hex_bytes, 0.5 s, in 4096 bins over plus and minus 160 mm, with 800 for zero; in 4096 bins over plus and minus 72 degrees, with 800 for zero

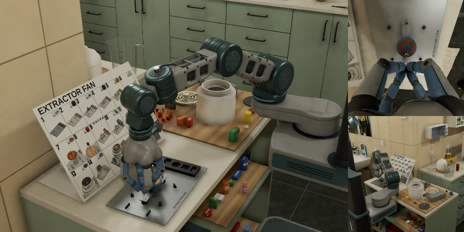R -95 729 953, 0 100 0, 31 0 -95, 12, tips 0 -15 157, 16 0 157, 0 16 157, -15 0 157. Base. Camera 797, -1 47 88, 100 1 0

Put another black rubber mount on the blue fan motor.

7FF811824800800800FFF800800800800800800800800800800800800800800800
